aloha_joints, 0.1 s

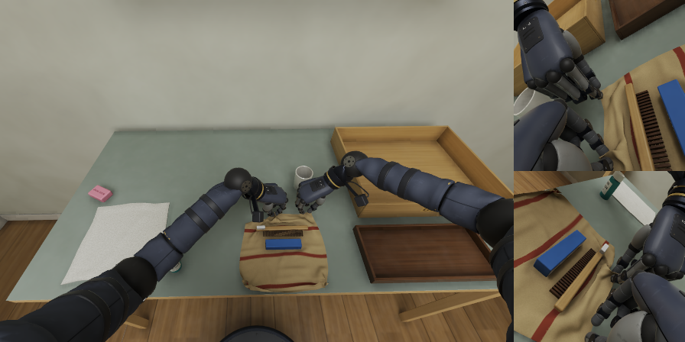R joints 61 42 -85 76 112 -58 -80, 511 -165 39, 0 2 -100, -15 99 2, 0, tips 15 36 124, 16 59 125, 6 43 73, -10 40 64, -21 39 57. L joints 31 7 -45 82 -135 66 150, 505 -59 34, 0 -2 -100, -33 94 -2, 0, tips 16 -39 123, 18 -54 124, 7 -45 63, -10 -43 56, -22 -42 51. Torso joints 805. Base. Head 0 49. Camera 128 0 674, 66 0 -75, 0 -100 0
[0.548, 0.127, -0.783, 1.430, -2.356, 1.158, 2.619, 0.00, 0.016, -0.039, 0.123, 0.018, -0.054, 0.124, 0.007, -0.045, 0.063, -0.010, -0.043, 0.056, -0.022, -0.042, 0.051, 1.059, 0.726, -1.484, 1.333, 1.949, -1.007, -1.389, 0.00, 0.015, 0.036, 0.124, 0.016, 0.059, 0.125, 0.006, 0.043, 0.073, -0.010, 0.040, 0.064, -0.021, 0.039, 0.057, 0.805, 0.000, 0.000, 0.000, -0.001, 0.850]

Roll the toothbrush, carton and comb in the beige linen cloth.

[0.548, 0.115, -0.787, 1.396, -2.358, 1.136, 2.602, 0.00, 0.017, -0.054, 0.117, 0.019, -0.039, 0.118, 0.007, -0.045, 0.063, -0.010, -0.042, 0.056, -0.021, -0.042, 0.051, 1.049, 0.706, -1.483, 1.308, 1.946, -1.001, -1.398, 0.18, 0.015, 0.022, 0.124, 0.015, 0.072, 0.125, 0.006, 0.043, 0.074, -0.010, 0.040, 0.065, -0.021, 0.039, 0.059, 0.805, 0.000, 0.000, 0.001, 0.000, 0.850]
